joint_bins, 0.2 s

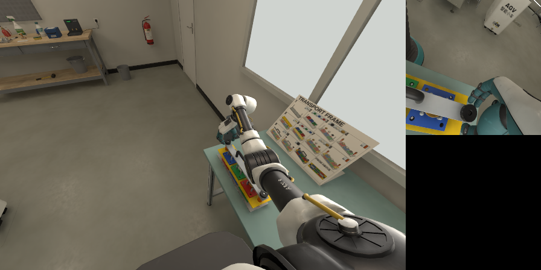R joints 45 22 57 41 -101 -81, 538 -370 952, -6 -20 -98, 25 95 -21, 37, tips 15 21 125, 24 72 126, 6 73 126, -10 41 66, -22 39 59. Torso joints 453. Base. Head -22 45. Camera 68 -36 1558, 65 -26 -71, -37 -93 0

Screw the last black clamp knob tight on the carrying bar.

146 122 95 114 117 65 97 128 128 128 128 128 128 128 128 128 128 128 128 128 128 128 128 128 128 128 128 128
